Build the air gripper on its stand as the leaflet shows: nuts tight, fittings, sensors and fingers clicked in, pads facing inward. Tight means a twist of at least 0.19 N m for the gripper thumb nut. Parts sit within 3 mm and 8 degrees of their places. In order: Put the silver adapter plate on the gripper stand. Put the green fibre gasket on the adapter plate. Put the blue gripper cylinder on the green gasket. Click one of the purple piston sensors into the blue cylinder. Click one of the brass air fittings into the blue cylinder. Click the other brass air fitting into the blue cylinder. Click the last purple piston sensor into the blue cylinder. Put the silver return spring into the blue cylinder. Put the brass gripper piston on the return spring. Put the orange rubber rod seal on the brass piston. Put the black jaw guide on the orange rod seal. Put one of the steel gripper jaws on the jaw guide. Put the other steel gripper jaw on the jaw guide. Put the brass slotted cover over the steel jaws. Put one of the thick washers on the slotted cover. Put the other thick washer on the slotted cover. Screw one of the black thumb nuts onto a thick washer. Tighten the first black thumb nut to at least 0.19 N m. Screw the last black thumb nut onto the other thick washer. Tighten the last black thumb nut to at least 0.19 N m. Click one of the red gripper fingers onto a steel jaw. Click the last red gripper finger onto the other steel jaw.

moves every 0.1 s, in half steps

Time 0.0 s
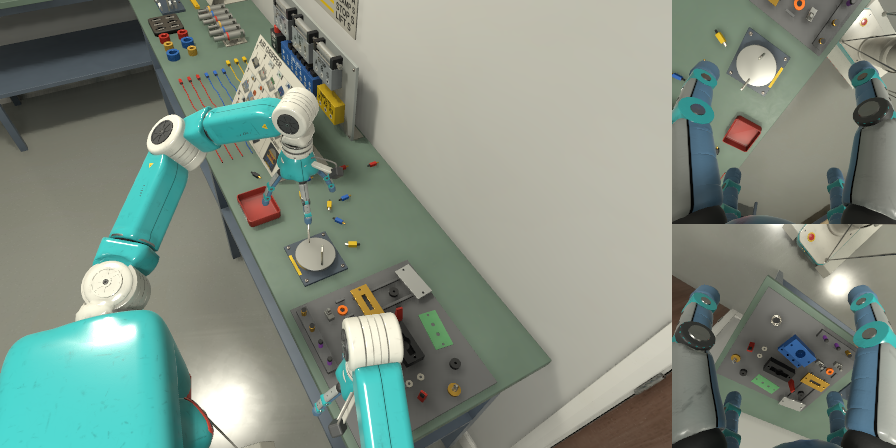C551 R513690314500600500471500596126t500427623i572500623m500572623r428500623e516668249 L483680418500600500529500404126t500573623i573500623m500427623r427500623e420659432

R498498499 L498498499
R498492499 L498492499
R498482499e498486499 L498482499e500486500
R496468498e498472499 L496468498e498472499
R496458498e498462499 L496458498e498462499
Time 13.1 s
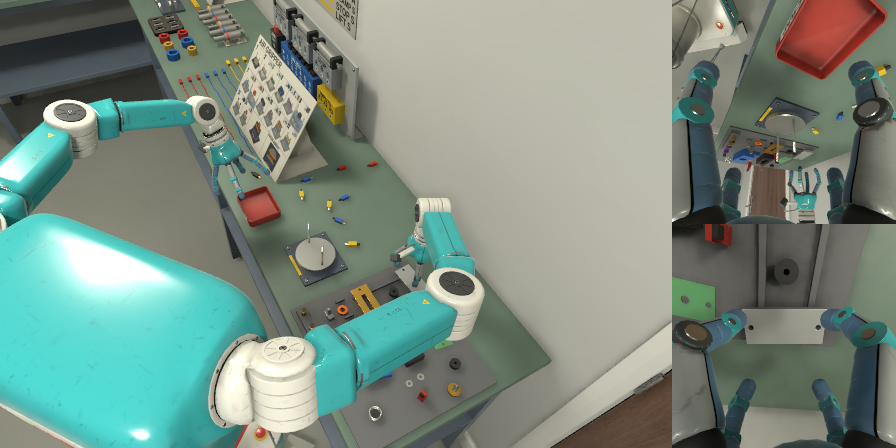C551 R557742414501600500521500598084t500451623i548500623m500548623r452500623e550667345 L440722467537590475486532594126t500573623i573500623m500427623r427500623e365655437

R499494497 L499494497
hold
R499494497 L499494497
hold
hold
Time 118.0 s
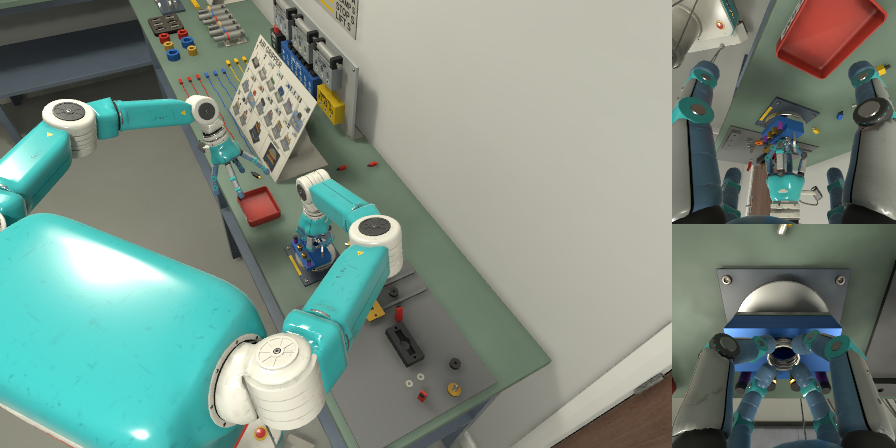C551 R491745435500600501470501405024t500481622i518500622m500518622r481500622e520666373 L440721467537590475486532594126t500573623i573500623m500427623r427500623e365654437

hold
hold
Rt500506498i492499497m499491496r509499497
Rt500505498i494499497m499493497r507499497
Rt500502499i497500499m500497499r503500499
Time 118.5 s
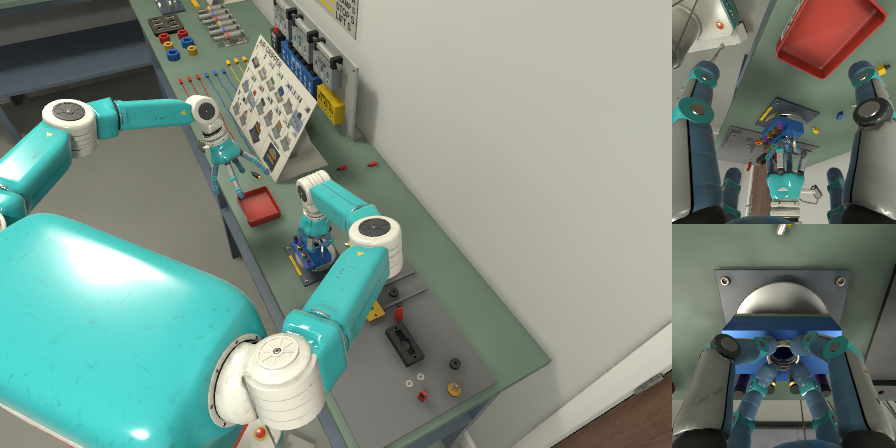C551 R491745435500600501470501405021t500482622i517500622m500517622r482500622e520666373 L440721467537590475486532594126t500573623i573500623m500427623r427500623e365654437

Rt500500499i500500499m500500499r500500499
Rt500496500i503500500m500504500r497500500
Rt500495501i505500501m500505501r495500501
R498498499t500495501i507500501m500507501r495500501
Rt500496501i506500501m500506501r495500501
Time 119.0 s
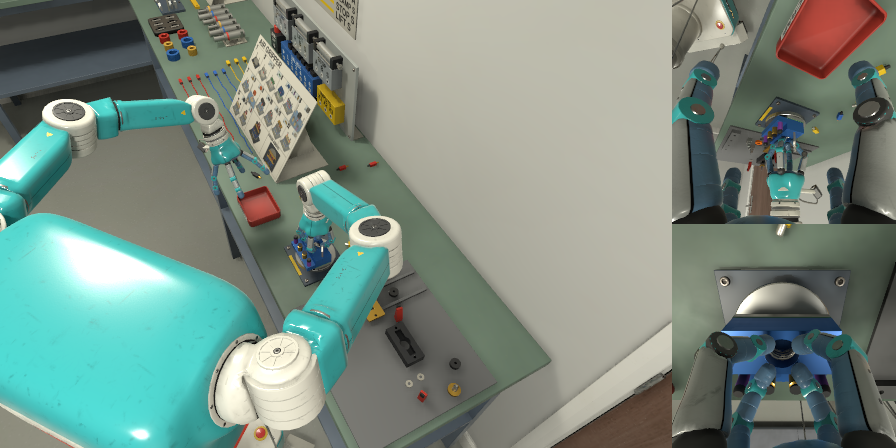C551 R491745435500600501470501405026t500480622i519500622m500519622r480500622e520666373 L440721467537590475486532594126t500573623i573500623m500427623r427500623e365654437

Rt500496501i505500501m500505501r496500501
Rm500503501
hold
R498498499t500499501
R498492499
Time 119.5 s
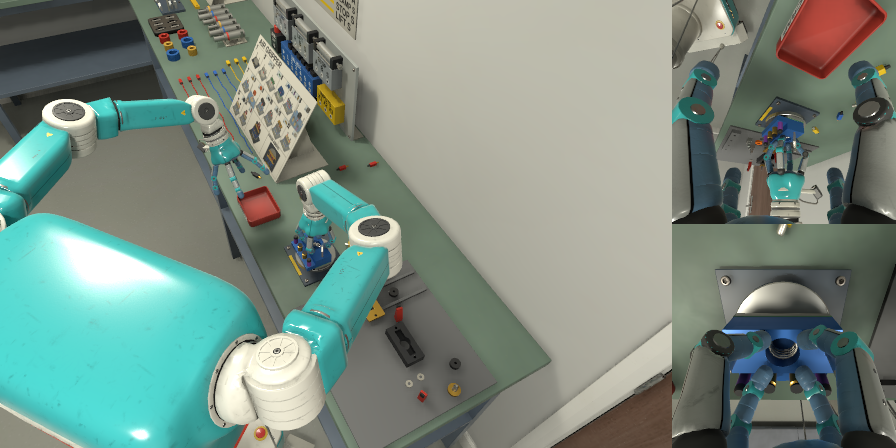C551 R491745435500600500470501405035t500476623i524500623m500524623r476500623e520666373 L440721467537590475486532594126t500573623i573500623m500427623r427500623e365654437

R498482499
R501462498e510474502
R502444496e514462502
R513440482500502500500
R526446466
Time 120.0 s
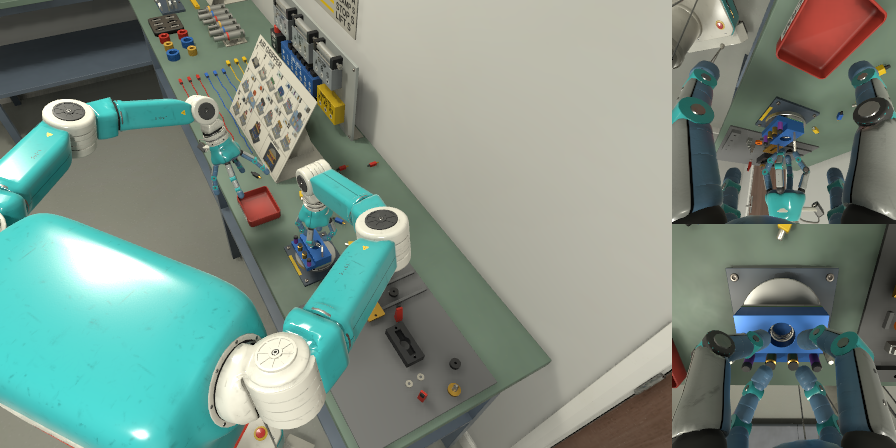C551 R492735434500600501469501405036t500475623i524500623m500524623r476500623e524659372 L440721467537590475486532594126t500573623i573500623m500427623r427500623e365654437

R549466445499504502500
R564486430499506502500
R574502417500508500500
R579510411500508500500e575488426
R582514410498508499500e569486419
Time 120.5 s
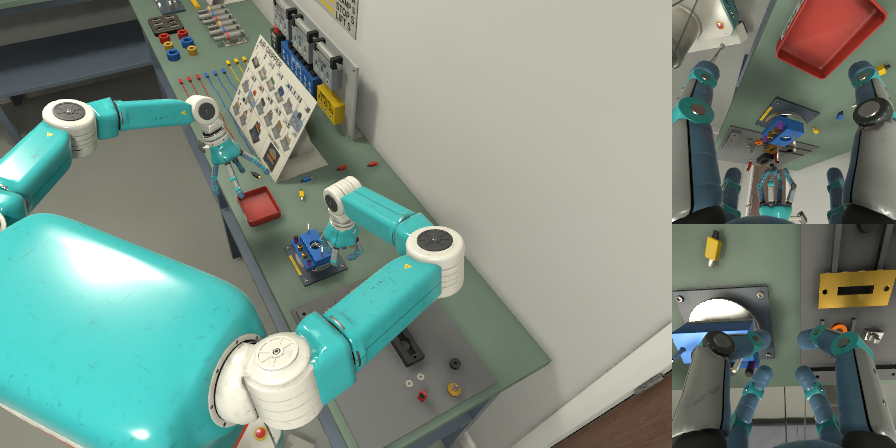C551 R509732415500600501464501407036t500475623i524500623m500524623r476500623e545654356 L440721467537590475486532594126t500573623i573500623m500427623r427500623e365654437

R582514410498508499500e562488414
R580512409499506502500e554490413
R578512408499506502500e547488409
R583514408500508500500e539486408 Le502498501
R586516409500508500500
